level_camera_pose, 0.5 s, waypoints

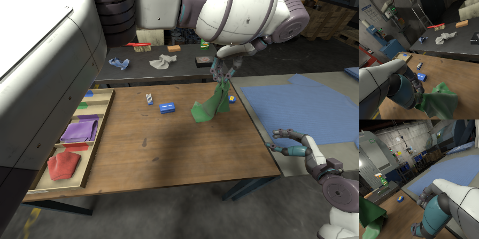R 398 493 298, -57 52 63, 73 -3 69, 54, tips 21 21 153, 30 95 154, 5 95 154. L 187 331 506, 0 100 0, 90 -1 -43, 0, tips 17 -49 152, 31 -65 154, 6 -70 155. Base. Head -6 50. Camera 1414, 0 77 64, 100 0 0
R599623325443552563573497569054t500500500i500500500m500500500 L547583377500600500590499457000t500500500i500500500m500500500 B500500500 E500500

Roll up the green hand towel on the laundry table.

R598624323444551565576500565054m500499500 L557596367501600500592499461000t507475490i498515493m501510495
